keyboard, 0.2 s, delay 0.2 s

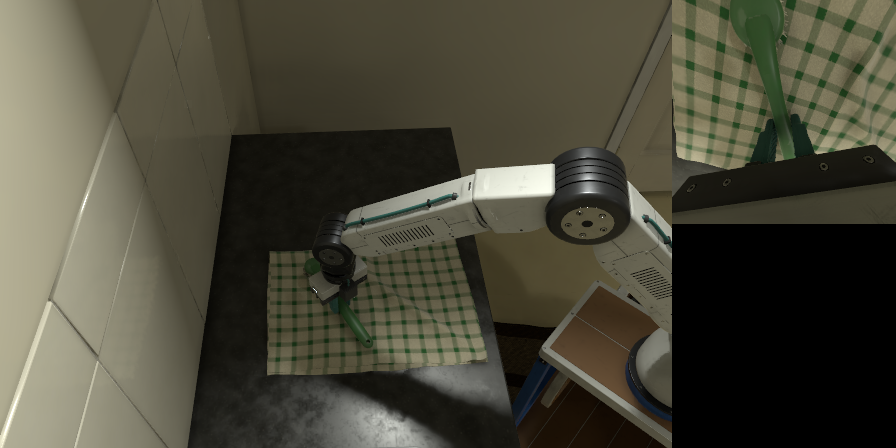R -23 1062 649, 0 100 0, 82 -1 57, 20. Camera 1096, -2 77 63, 100 3 0

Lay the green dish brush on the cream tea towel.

> f3 x8
